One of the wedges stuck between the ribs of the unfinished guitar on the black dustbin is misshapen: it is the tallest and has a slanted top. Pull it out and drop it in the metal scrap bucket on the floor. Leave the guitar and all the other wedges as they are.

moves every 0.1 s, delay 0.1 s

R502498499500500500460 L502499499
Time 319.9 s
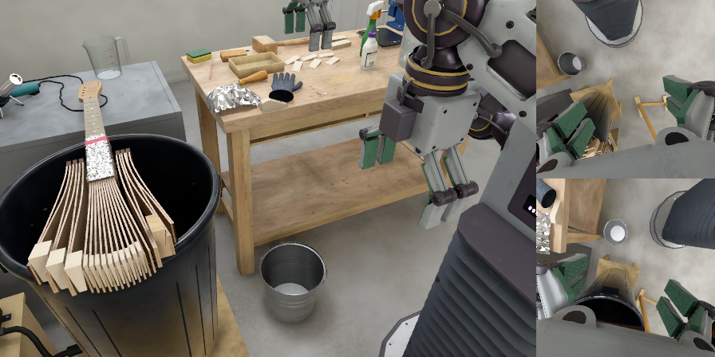C539 R525578468500600500539500408112e604566511 L548581342501600500539500408112e616569283

R501502499499500502460e501501501
R499508497497500505460e506505505
R497515496494500508460e507515511
R495519495492500510474 L502498500
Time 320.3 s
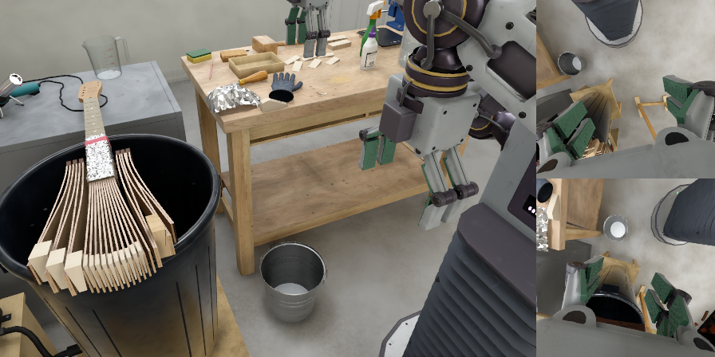C539 R525580467496600497539499408068e605568513 L548582342501600500539500408112e616569283

R493521494492500511500
R493518493493500510500
R494514492494500508500e497528510
R495513492494500508500e504518507
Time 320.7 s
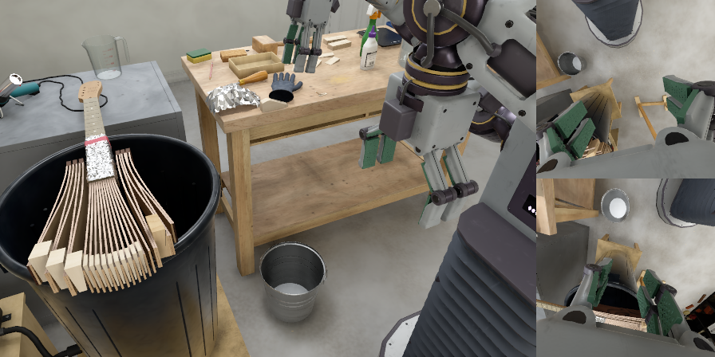C539 R521589465481597486540495408053e606582520 L548581342501600500539500408112e616569283

R494513491495500508500e506514506
R493514488495500508500e502517505
R489515485494500508500
R488516483494501508500
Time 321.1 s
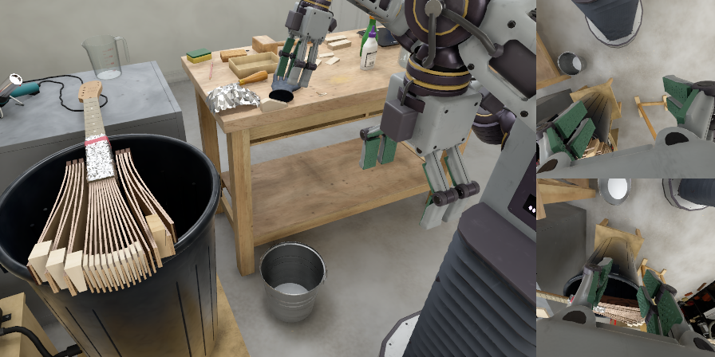C539 R517595460470593478541492409053e608590523 L548581342501600500540500408112e616569283

R483516477495501508500
R476516467495501509500
R476512466496501506500
R483504476
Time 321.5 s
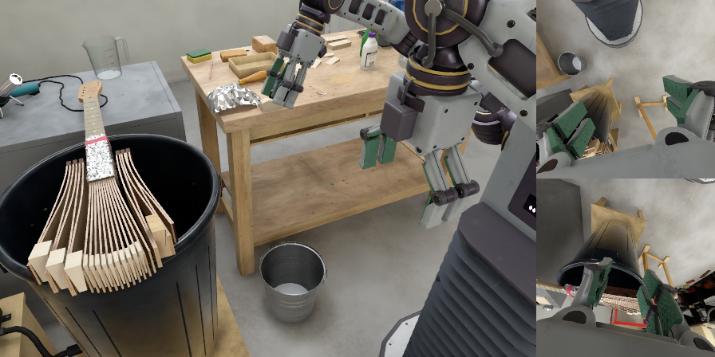C539 R508603449459587472540490409053e606593523 L548581342501600500539500408112e616569283

R489500485500501501500
R492499488
R493499487e464537482
R492498487e469527481
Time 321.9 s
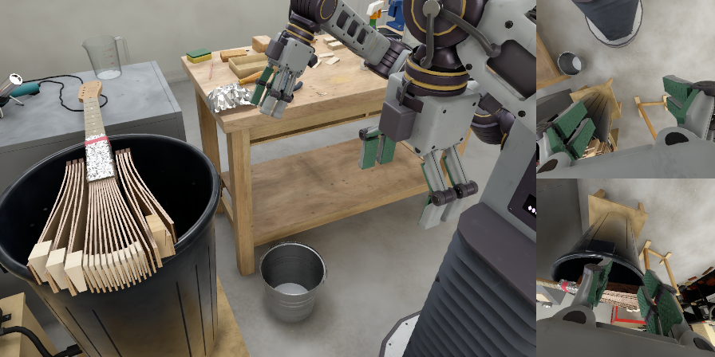C539 R503604442458586472540489409053e590608518 L548581342501600500539500408112e616569283

R492498486501501501500e473519481
R488499481e468519475
R483499475501501500500e464518469
R479499470501501500500
